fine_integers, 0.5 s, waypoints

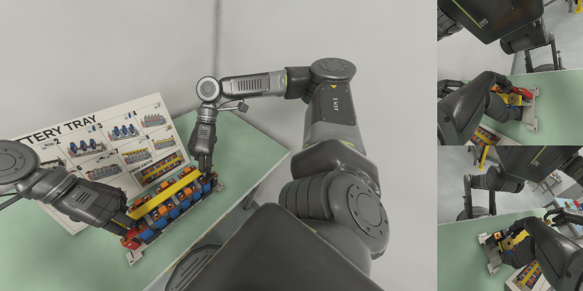R 315 -238 125, 0 0 -100, -63 78 0, 44, tips 16 18 124, 24 77 125, 6 77 126, -10 40 60, -22 40 54. L 315 56 126, -1 0 -100, 83 56 0, 45, tips 16 -17 124, 24 -77 126, 6 -77 125, -10 -41 60, -21 -40 55. Base. Head -42 45. Camera 85 -56 530, 48 -47 -74, -67 -74 4
31503,-23774,12545,-10476,29604,33,4393,1554,1811,12391,2409,7695,12527,606,7713,12561,-957,4046,6004,-2227,4034,5412,31457,5591,12594,-14721,-27648,4,4463,1557,-1717,12438,2390,-7710,12582,582,-7650,12510,-981,-4084,6048,-2109,-3954,5533,0,0,0,-7321,7869

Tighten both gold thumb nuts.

31515,-23641,12536,-22541,21824,-16,2941,1488,2527,12395,2409,6819,12528,604,6873,12488,-958,4067,6570,-2119,3926,5977,31436,5711,12550,-1618,-31340,28,2732,1484,-2660,12442,2391,-6763,12509,581,-6829,12512,-981,-3991,6658,-2119,-3878,6010,5,-4,2,-7293,7870
